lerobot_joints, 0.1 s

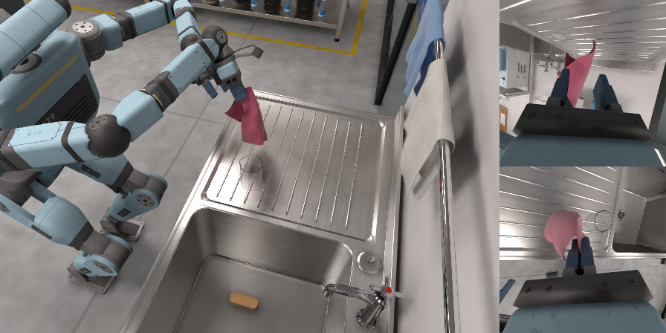R joints 102 -12 -84 60 -117 102 44, 667 154 1138, 51 -24 -82, 27 -87 42, 2. L joints 81 67 -75 128 61 -52 38, 559 254 1058, 69 -42 -59, 52 85 0, 42. Torso joints 216. Camera 944 -663 1831, -19 62 -76, 96 29 0
{"right_j1.pos": 101.9, "right_j2.pos": -12.2, "right_j3.pos": -84.2, "right_j4.pos": 60.0, "right_j5.pos": -116.7, "right_j6.pos": 102.1, "right_j7.pos": 44.2, "right_grip.pos": 2, "left_j1.pos": 81.0, "left_j2.pos": 66.9, "left_j3.pos": -75.1, "left_j4.pos": 128.3, "left_j5.pos": 60.9, "left_j6.pos": -51.9, "left_j7.pos": 38.3, "left_grip.pos": 44, "t1.pos": 216.3}

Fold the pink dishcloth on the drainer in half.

{"right_j1.pos": 102.6, "right_j2.pos": -13.5, "right_j3.pos": -85.1, "right_j4.pos": 57.2, "right_j5.pos": -113.8, "right_j6.pos": 104.3, "right_j7.pos": 49.6, "right_grip.pos": 0, "left_j1.pos": 79.9, "left_j2.pos": 63.5, "left_j3.pos": -74.7, "left_j4.pos": 130.3, "left_j5.pos": 53.2, "left_j6.pos": -55.0, "left_j7.pos": 47.0, "left_grip.pos": 44, "t1.pos": 217.2}
